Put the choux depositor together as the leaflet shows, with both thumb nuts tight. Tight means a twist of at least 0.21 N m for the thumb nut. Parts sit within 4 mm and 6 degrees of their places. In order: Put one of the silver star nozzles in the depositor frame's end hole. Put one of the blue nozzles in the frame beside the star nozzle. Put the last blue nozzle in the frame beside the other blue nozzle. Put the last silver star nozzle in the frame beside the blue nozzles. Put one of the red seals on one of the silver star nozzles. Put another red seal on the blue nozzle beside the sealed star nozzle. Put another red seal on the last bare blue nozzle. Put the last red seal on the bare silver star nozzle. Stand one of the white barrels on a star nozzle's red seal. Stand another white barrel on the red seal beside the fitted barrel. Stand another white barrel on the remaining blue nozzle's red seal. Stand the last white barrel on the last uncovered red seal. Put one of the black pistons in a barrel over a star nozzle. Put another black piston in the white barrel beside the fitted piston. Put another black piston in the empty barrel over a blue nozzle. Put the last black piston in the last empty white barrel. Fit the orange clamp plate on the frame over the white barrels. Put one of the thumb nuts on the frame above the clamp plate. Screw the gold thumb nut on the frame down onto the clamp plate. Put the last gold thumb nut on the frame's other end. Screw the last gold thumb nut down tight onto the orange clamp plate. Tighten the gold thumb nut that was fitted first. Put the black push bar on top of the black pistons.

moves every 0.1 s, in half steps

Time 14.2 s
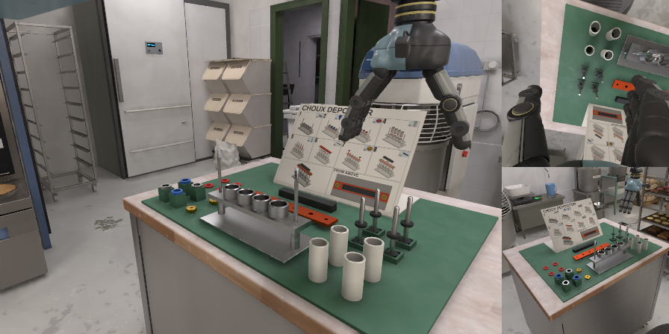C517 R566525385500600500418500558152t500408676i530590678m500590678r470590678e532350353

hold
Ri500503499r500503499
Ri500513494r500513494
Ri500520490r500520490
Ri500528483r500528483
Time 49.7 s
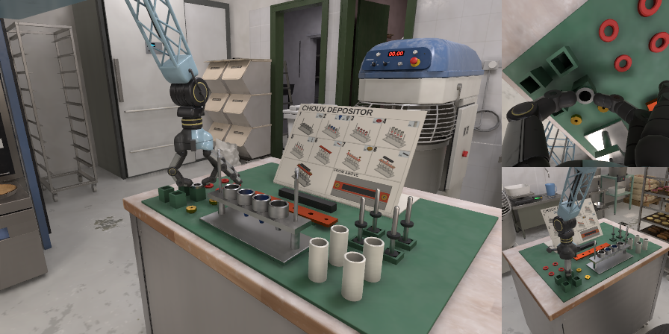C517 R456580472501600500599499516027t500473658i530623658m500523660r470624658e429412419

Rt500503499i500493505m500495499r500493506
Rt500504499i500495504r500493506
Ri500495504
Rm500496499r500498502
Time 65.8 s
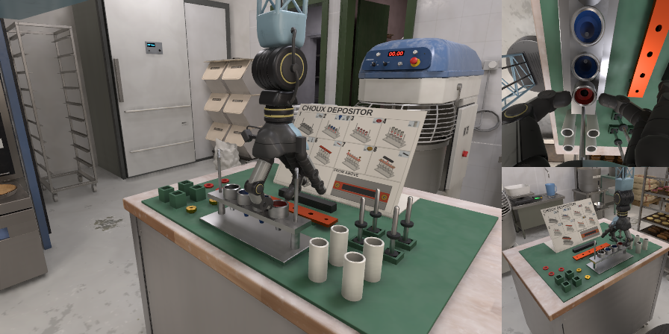C517 R513566404500600500572500569044t500465658i530624658m500532660r470618663e513381397

R500486500t500501500i500501499m500500499r500506494
R498460504m500501500
R492434514
R482416535500502500500
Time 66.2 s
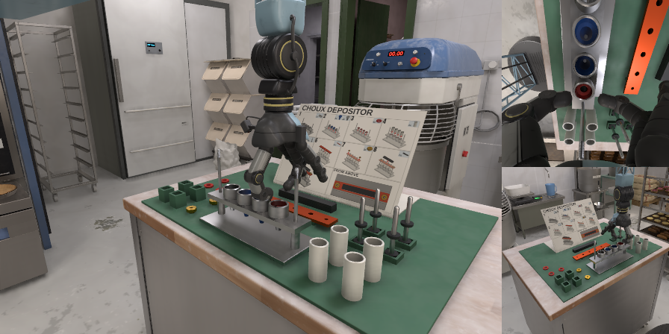C517 R513559405500600500572500569042t500466658i530624657m500531659r470624657e509374396

R467416556500504500500m500501501
R457428579500506500500
R451448592500510500500
R449466600497514499500e379492528
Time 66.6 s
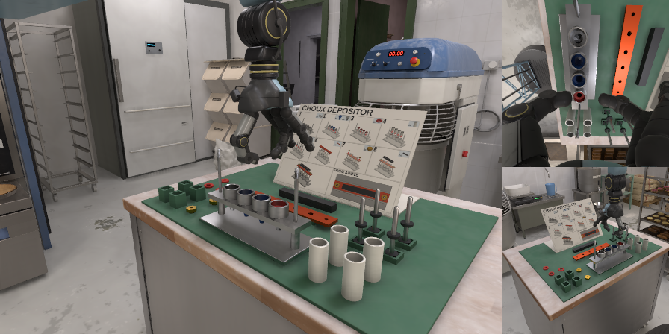C517 R506545417500600501574500567043t500466658i530625657m500532660r470624657e487363397

R446478602497518499500e383506531
R445486605500522500500e388518532
R444494606502524499500e397528531
R445500605502526499500e404538532
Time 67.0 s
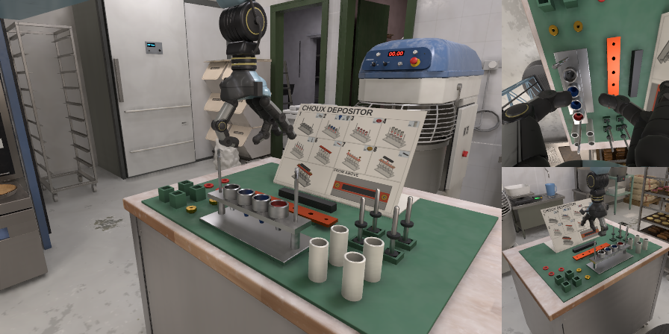C517 R494541440500600500584500554043t500466658i530625657m500532660r470624657e465366403

R444506603500528500500e410546530
R445508605500528500500
R445514605502526499500
R446520602502524499500
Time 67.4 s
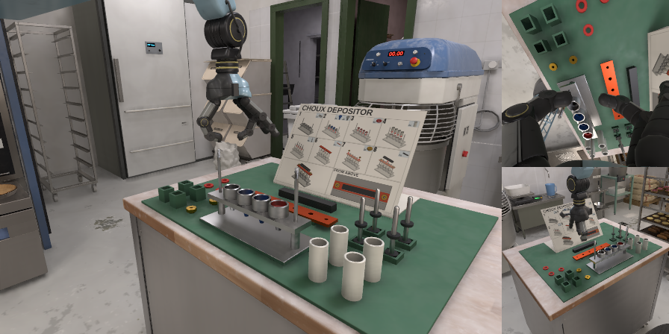C517 R482542461500600499593500536043t500466658i530625657m500532660r470624657e448376409

R446528599502524499500
R448538598502522499500
R450546597503518501500
R453558591503514501500
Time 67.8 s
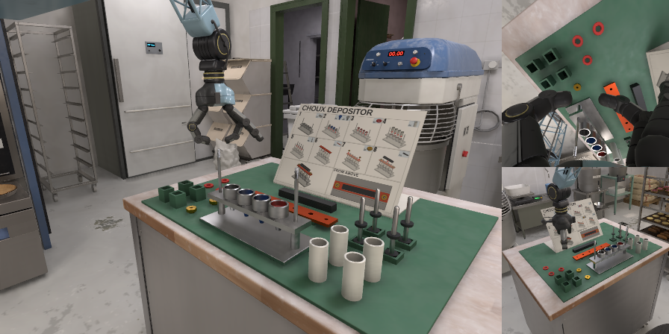C517 R471550482500600499598500521043t500466658i530625657m500532660r470624657e437393415

R459570582503510501500
R465586569503506501500
R472596557503504501500e495614522
R480606540
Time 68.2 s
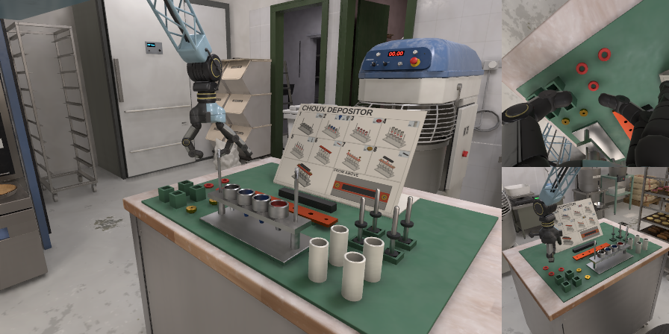C517 R464566496500600499599500515043t500466658i530625657m500532660r470624657e434416420

R486604527
R495586515
R501560506
R503530501
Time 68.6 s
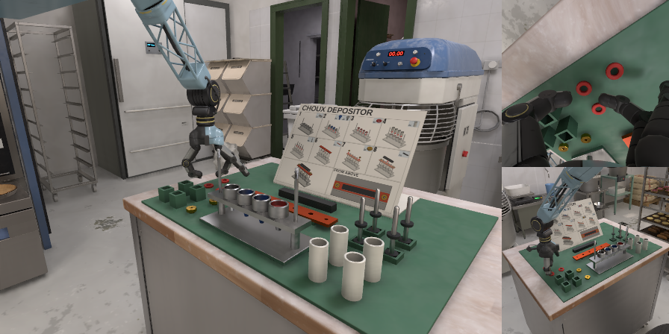C517 R462583500500600499599500515043t500466658i530625657m500532660r470624657e436434422

R502510499
hold
hold
hold
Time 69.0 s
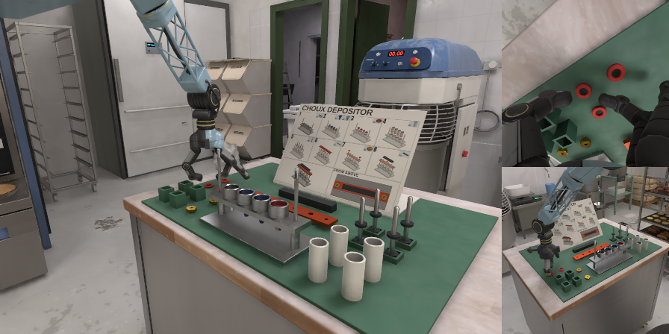C517 R462585500500600500599500515043t500466658i530625657m500532660r470624657e436434422

hold
R501508497
R500518496t500503500m500498500
R500526496t500506500m500495500
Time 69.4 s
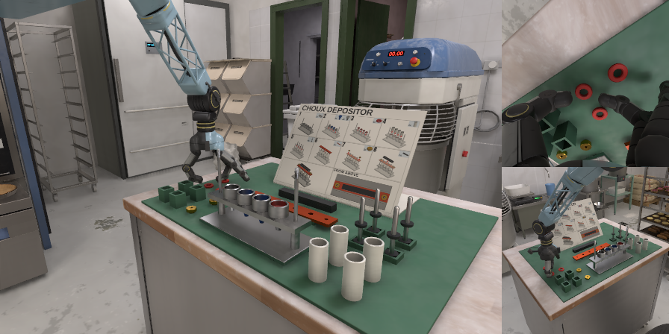C517 R462587500500600500599500515041t500467658i530625657m500531660r470624657e436435422

R500526500t500509500m500491500
R501518502t500511500m500489500
Rt500510500m500489500
Rt500498499i500499501m500498499r500499501
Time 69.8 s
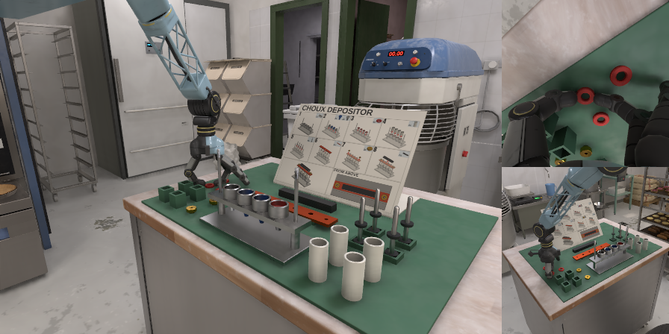C517 R461590500500600500599500515026t500475659i530625657m500524661r470624657e437439422

Rt500500497i500496504m500494496r500497503
Rt500499497i500494505m500496496r500495504
Rt500503498i500493506m500496498r500494505
Rt500504499i500492506m500496499r500494505
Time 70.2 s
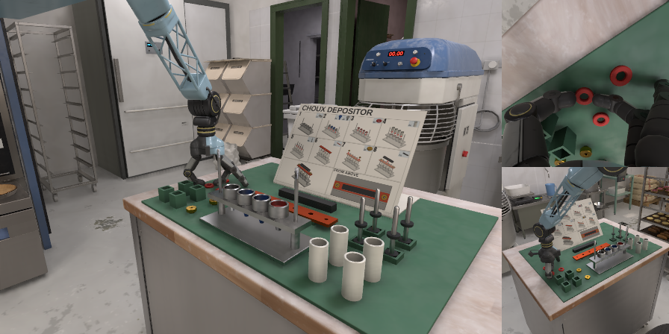C517 R462590500500600500599500515026t500473657i530618662m500522659r470619661e437439422

Rt500505499i500492506m500495499r500494504
Ri500492506m500494498r500493505
Rt500506498i500492505m500493498r500493505
Ri500492505m500491497
Rt500507497i500492505r500493505
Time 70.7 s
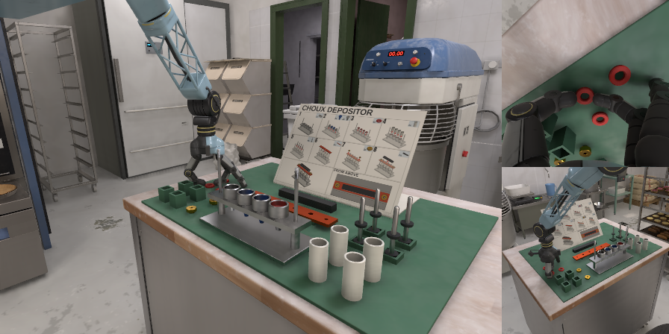C517 R462590500501600500599499515025t500474658i530613666m500522660r470613666e436439422

Ri500492505m500489495r500492505
R499500498
R496496498t500508496i500492505m500487494r500492505
R496476498i500492505r500492505
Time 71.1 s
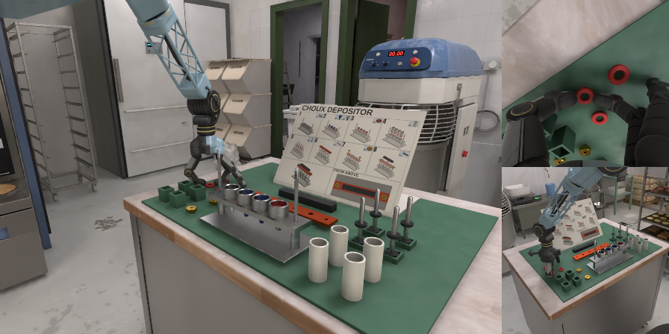C517 R462589500501600500599499515025t500474658i530610668m500522660r470610668e436438422

R498446497i500492505r500492505
R505414492i500492505r500492505e488420496
R510394482i500493504r500491504e485400491
R516388469500498500500
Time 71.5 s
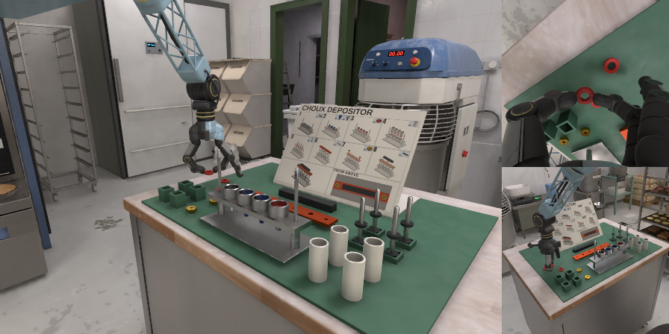C517 R462575498500600501599500515025t500474658i530599675m500522660r470599674e434423421

R520390457497496499500
R530398442497494499500
R536410428497492499500
R541424415497486499500
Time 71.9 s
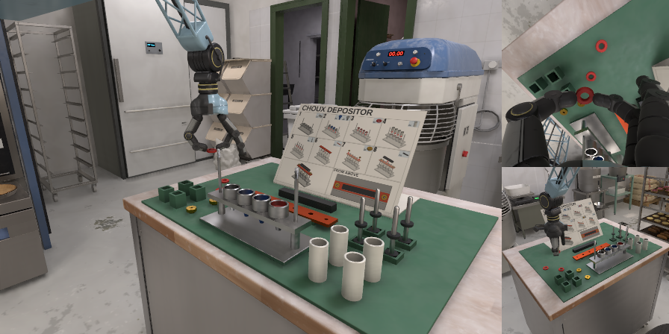C517 R467556489500600501598500518025t500474658i530597676m500522660r470595676e435399417

R545438406497482499500
R548450399497476499500
R550462396497474499500
R551474393498470501500
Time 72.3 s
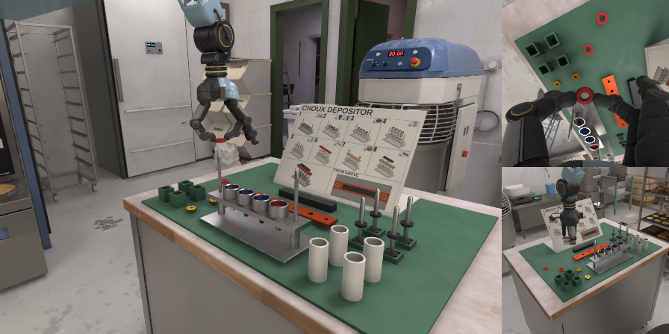C517 R476544470501600501595499532025t500474658i530597676m500522660r470595676e443379410

R554482391498470501500e566440473
R554490391497468499500e570448475
R553496392497468499500e577456476
R553502392497470499500e588464475
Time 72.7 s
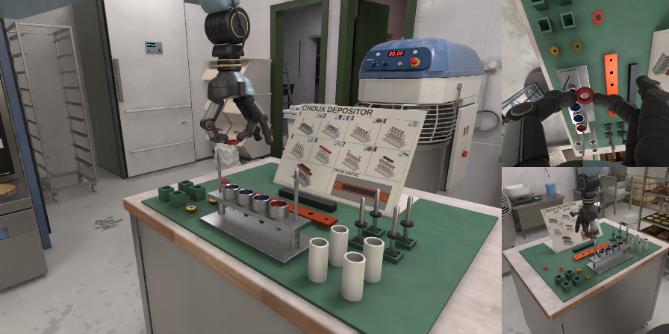C517 R488541446501600501584499554025t500474658i530597676m500522660r470595676e459367404

R554510391498474501500
R552520394498480501500
R550536396498484501500
R544554409498488501500
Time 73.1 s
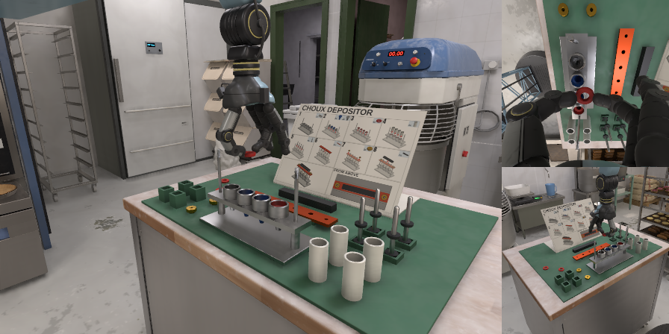C517 R498545424500600501574499567025t500474658i530597676m500522660r470595676e480364400

R538574425
R525580449498498501500
R513570471
R503546489
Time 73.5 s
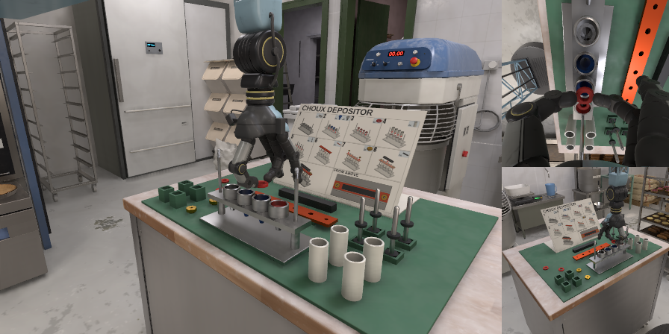C517 R504560413500600500572500569025t500474658i530597676m500522660r470595676e498375401

hold
hold
hold
hold
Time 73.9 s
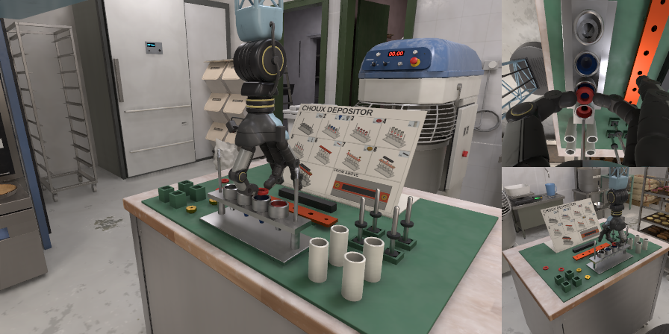C517 R504562413500600500572500569025t500474658i530597676m500522660r470595676e500378402

R501506502
R501512502
R500516500
R500516500500498500500t500506498i500499500m500490496
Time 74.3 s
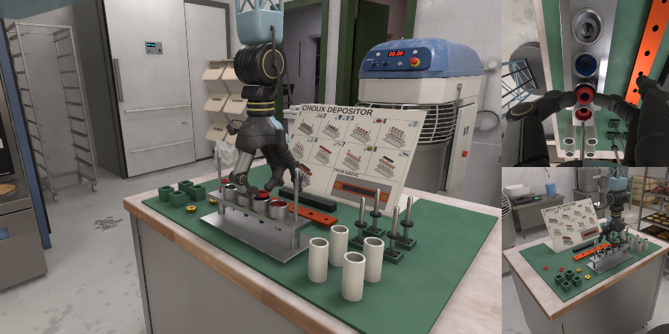C517 R504564413500600500572500569025t500474658i530597676m500522660r470595676e501380403

R500512500t500502499m500497499
R500506500t500499500i500501500m500501500
Ri500501500
Rt500499500m500502500
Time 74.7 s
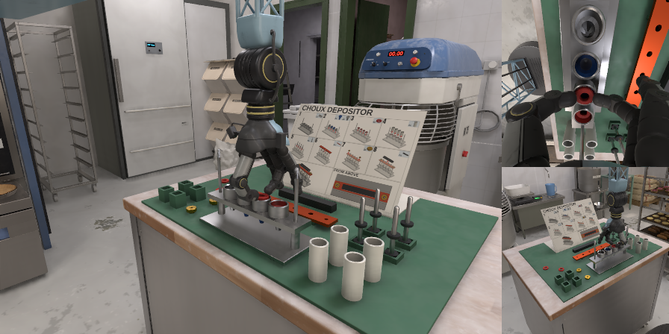C517 R504566413500600500572500570025t500474658i530597676m500522660r470595676e501381403

Rt500498500
Rt500496500i500502499m500505501r500502499
Rt500491501i500510494m500510501r500511495
Rt500489502i500515491m500512501r500516491
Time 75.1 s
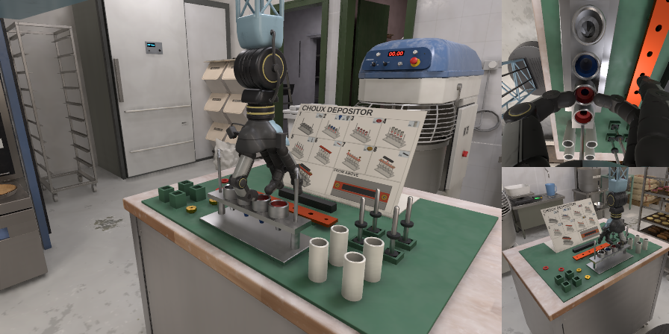C517 R504566413500600500572500570031t500471658i530600674m500525660r470598674e501381403

Rt500490501i500516490m500512500r500520488
Rt500497500i500516489m500504500r500518488
R500498500t500499501i500513490m500496499r500514490
R500494500t500501499i500509492m500498500r500508493
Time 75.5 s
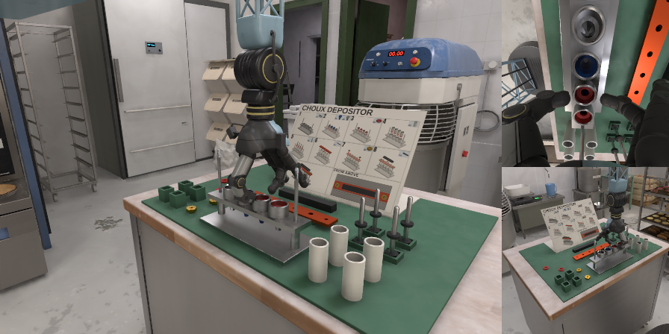C517 R504566413500600500572500570048t500463658i530620661m500534660r470621660e501381403

R499478503t500501500
R497452507t500504498i500501499m500495498r500499501
R492428521t500501499i500504497m500499500r500501499
R487416543t500500501m500499500
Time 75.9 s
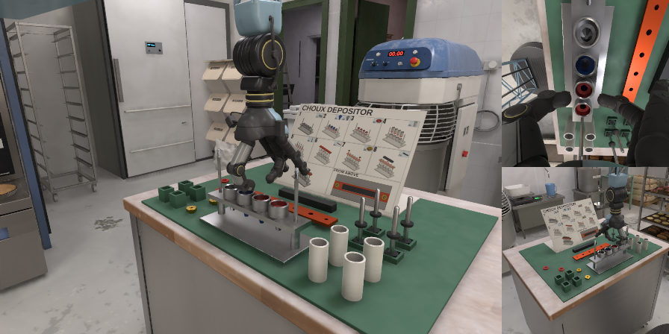C517 R503557415500600500572500570042t500465657i530621661m500530659r470624657e496373401

R478422568t500501500m500502501
R472438588t500501500r500504496
R470458599r500505496
R470472606499500498500
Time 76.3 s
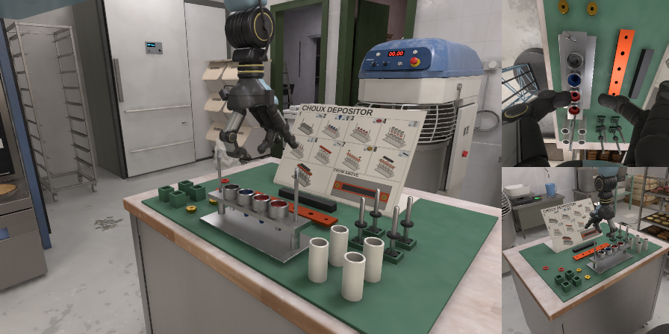C517 R498544431500600500572500570043t500465658i530624657m500531660r470622660e477365401

R469484609
R467492610r500501499
R467496610e435540529
R468502607e443546529
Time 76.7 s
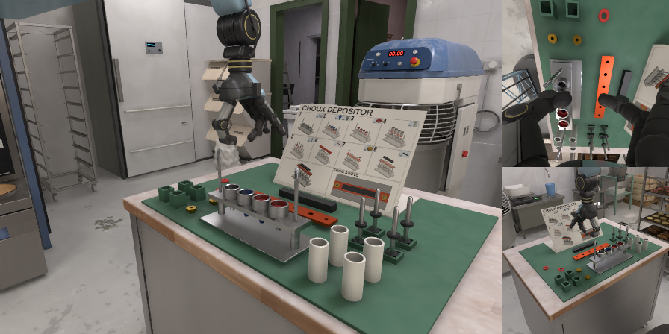C517 R492542453500600499572500570043t500466658i530625657m500532660r470625657e462371407

R468506607e450552529
R468512607
R468518607
R470524606
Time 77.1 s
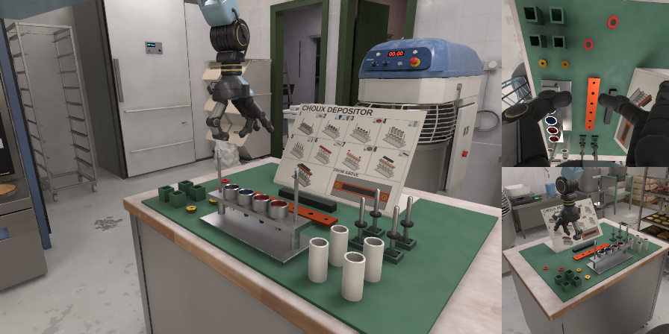C517 R485544475500600499572500570043t500466658i530625657m500532660r470625657e453383413

R469532604
R469540602
R472552595
R475564589
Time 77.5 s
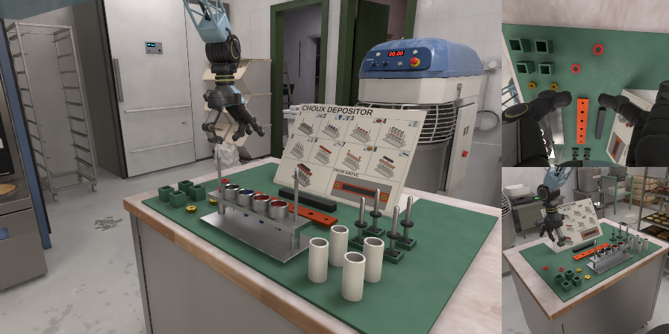C517 R479552496500600499572501570043t500466658i530625657m500532660r470625657e449401419

R479576579
R483588567
R487598551
R491604534
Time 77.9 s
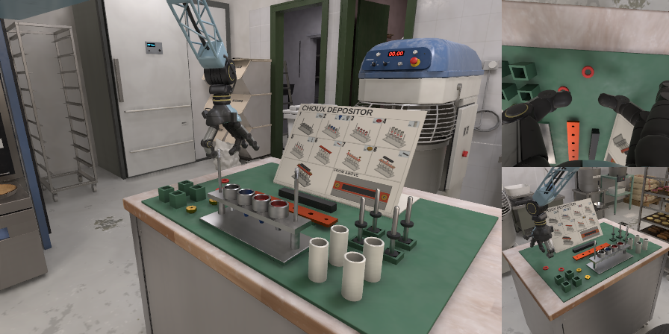C517 R475569510501600498572501570043t500466658i530625657m500532660r470625657e450427424

R496594519
R499574510
R502544503
R502520499
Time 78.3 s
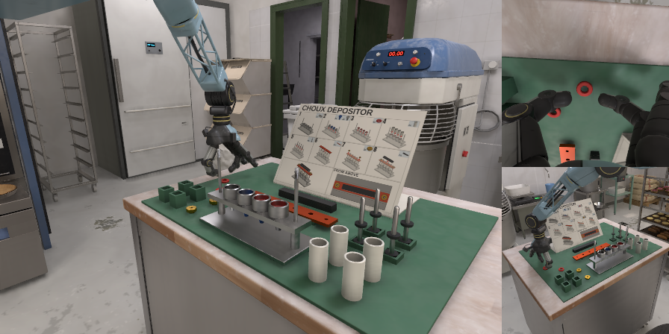C517 R474584512501600499572500570043t500466658i530625657m500532660r470625657e453444424

hold
hold
hold
R501508502
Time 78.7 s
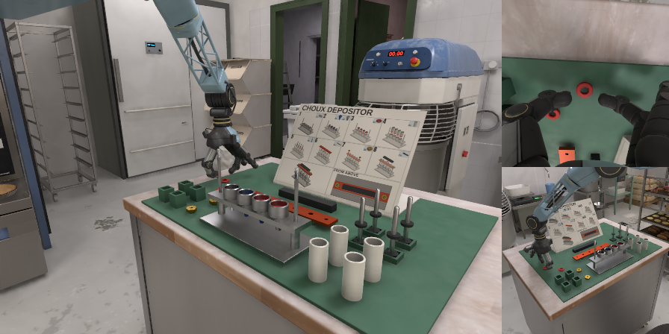C517 R474585512500600500572500570043t500466658i530625657m500532660r470625657e453444424

R501518502t500503500m500498500
R501526502t500506500m500495500
R501526502t500510500m500492500
R502520499t500511500m500490500
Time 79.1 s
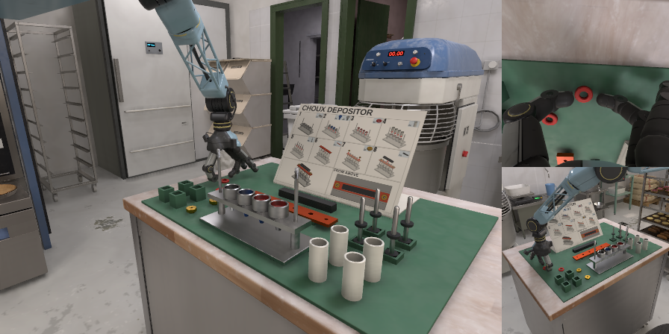C517 R474589513500600500572500570034t500470658i530625657m500527660r470625657e454450423

Rt500510500m500490500
Rt500495500m500499500
Rt500498498i500498501m500496498r500498502
Rt500499497i500495504m500496497r500496504
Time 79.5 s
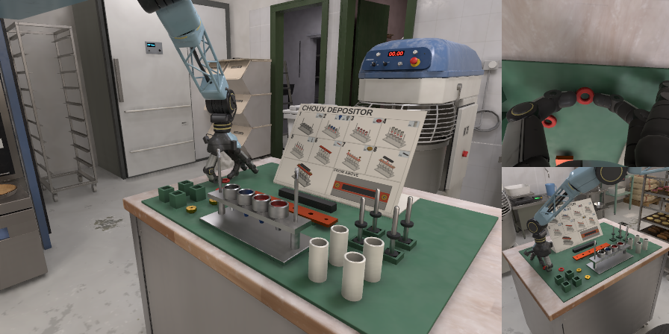C517 R474590513500600500572500570027t500472658i530624658m500522660r470625657e454450423

Rt500503498i500493506m500495498r500495504
Rr500495504
Ri500493505m500495499r500496503
Rt500504499i500494504m500494498r500493505
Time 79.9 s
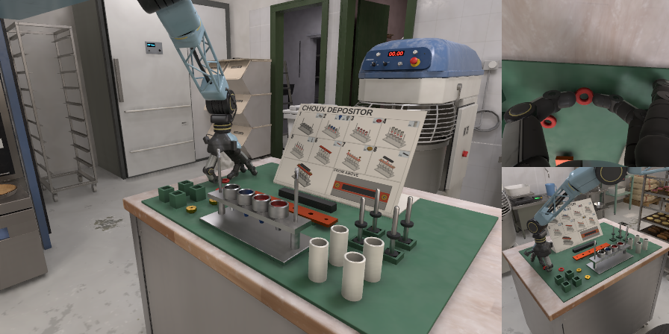C517 R474590513500600500572500570026t500472657i530618663m500522659r470619662e454450423

Rt500505499i500494504m500493498r500492506
Ri500492505m500492497r500492506
Rt500506498i500492505m500491497r500492505
Rt500507497i500492505m500490496r500493505
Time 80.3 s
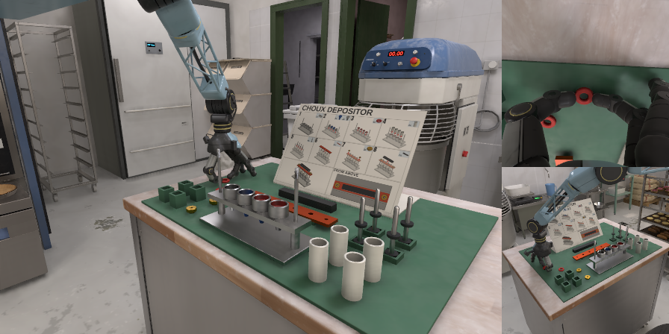C517 R474590513501600501572499570026t500473658i530612666m500521660r470613667e454450423

R498500497t500508497i500492505m500489496r500493505
R498496497499500503500i500492505m500488495r500492505e497494499
R498476497e494474501
R499448494t500509496i500492505m500487493e489446505
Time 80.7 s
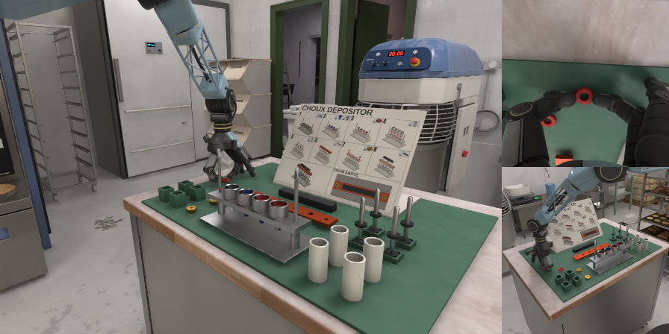C517 R474588513501600501572499570025t500473659i530606670m500521660r470607671e453447423

R501416490i500492504r500494504
R505396478i500492504r500494503
R509390466
R512394450i500496502r500498501
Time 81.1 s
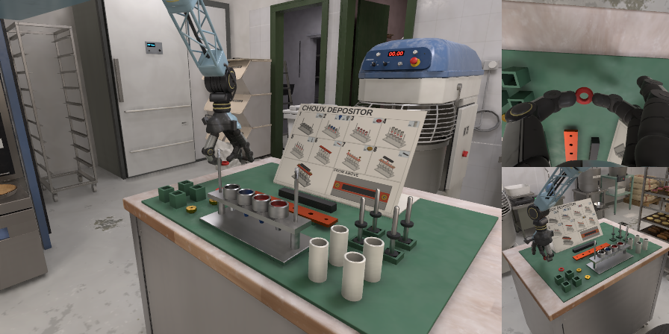C517 R475570509500600501572499570025t500473659i530597675m500521660r470599675e450425423

R515404434m500487494r500497501
R519414420
R522428411
R524440403r500498501
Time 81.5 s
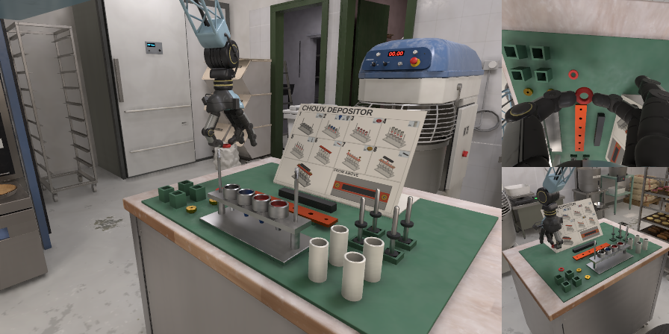C517 R478552494500600502572499570025t500473659i530595676m500521660r470596676e450399419

R524452395
R526460390e512414467
R529468388
R528478386
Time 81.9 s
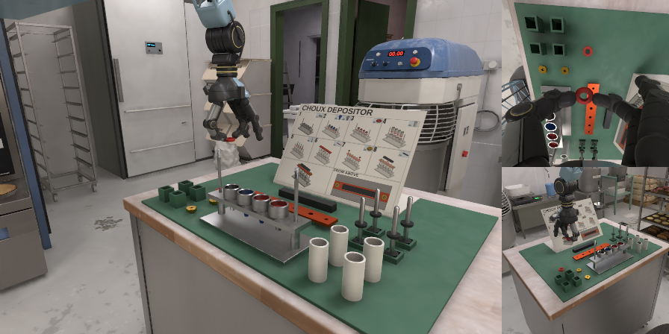C517 R483544472500600502572499570025t500473659i530595676m500521660r470595676e453380411

R528486386
R530490385
R530494385
R527500384
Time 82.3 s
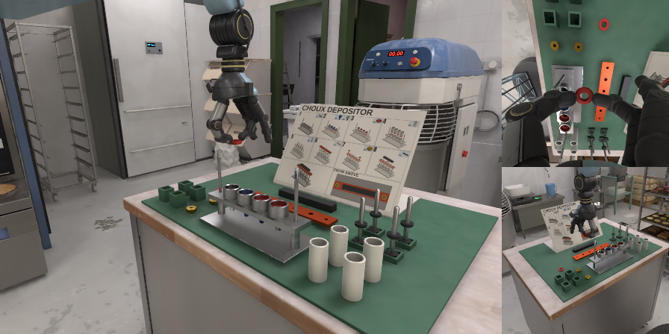C517 R489541449500600501572499570025t500473659i530595676m500521660r470595676e462368405

R526516387
R526534394
R524558410
R517580433
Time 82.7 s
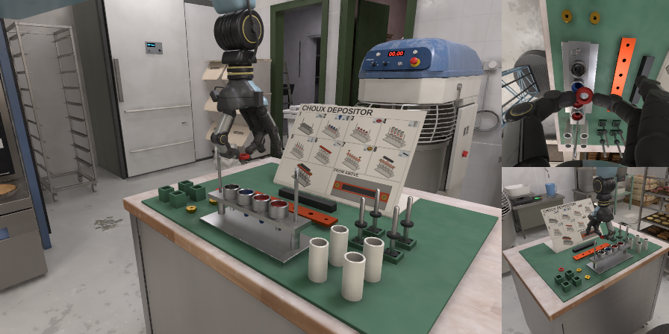C517 R493546430500600501572499570025t500473659i530595676m500521660r470595676e477367402

R509584457
R503572479
R502544492
R501520497
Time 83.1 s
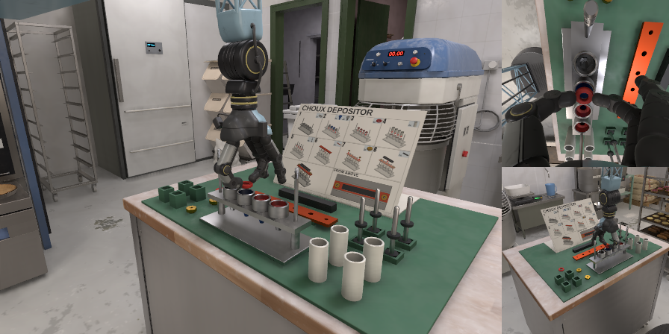C517 R495562422500600500572500570025t500473659i530595676m500521661r470595676e487378407

hold
hold
hold
R498506501
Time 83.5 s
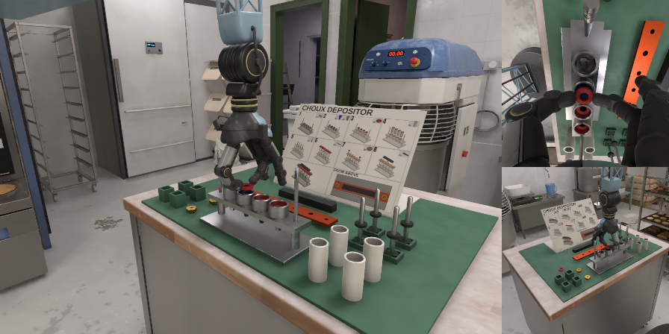C517 R495563422500600500572500570025t500473659i530595676m500521661r470595676e488379407

R498512501
R498514501
R500512500t500506497m500490495
R500508500t500502499m500496498
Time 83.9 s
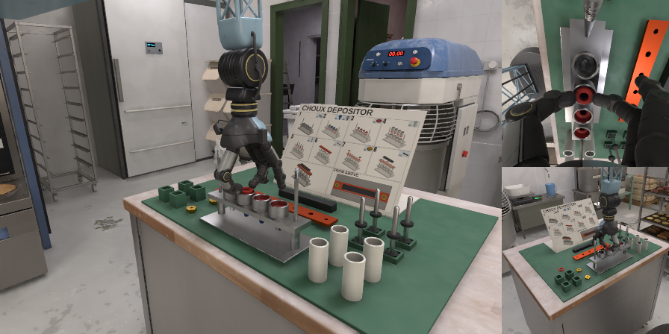C517 R495565422500600500572500570025t500473659i530595676m500521660r470595676e488381408

Rt500499500m500501500
R500502500
Rt500498500
Rm500502500
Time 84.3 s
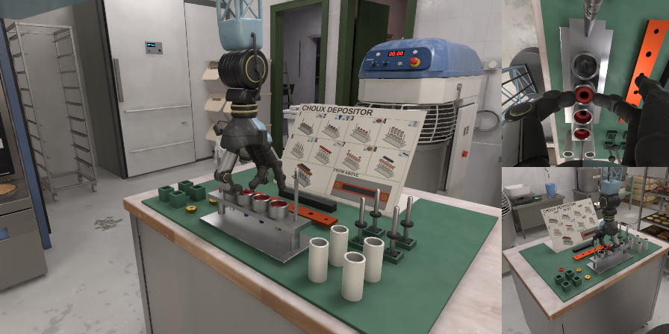C517 R495566422500600500572500570026t500472658i530595676m500522660r470595676e489382408

Rt500495500m500504500
Rt500492500i500510495m500510500r500510495
Rt500490500i500519489m500513500r500517491
Rt500491500i500520488r500519489
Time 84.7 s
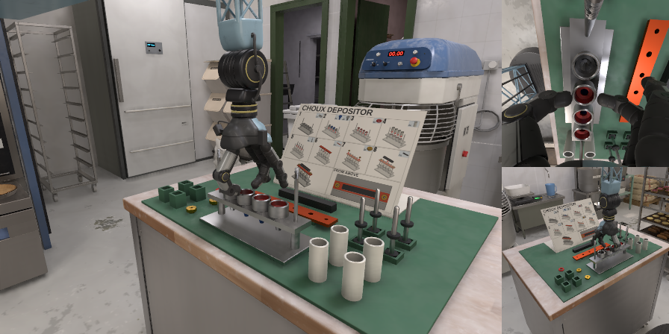C517 R495566422500600500572500570044t500465658i530608669m500532660r470607670e489382408

Rt500498500i500518488m500503500r500516489
R500498500t500500502i500513491m500496499r500514489
R500494500t500501500i500508493m500499500r500510491
R498478501t500501501m500499500
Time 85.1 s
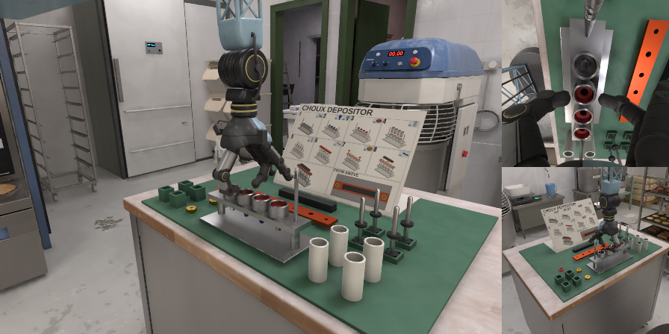C517 R495565422500600500572500570046t500463659i530623659m500532660r470622659e489382408

R498452504t500504498i500500499m500495498r500499500
R495428515500498500500t500501499i500504496m500499500r500502499
R490412530499496498500t500500499i500505495m500499500
R482414551497490499500t500501500m500503501
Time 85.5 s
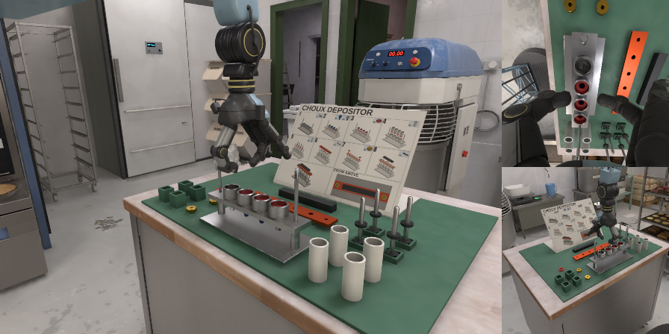C517 R494550427500600501570499571042t500465657i530619662m500530659r470625657e481370404

R474428572497482499500i500503497m500502501
R471450589498474501500
R468470600500470500500i500503497e431506510
R467486603500466500500i500503497
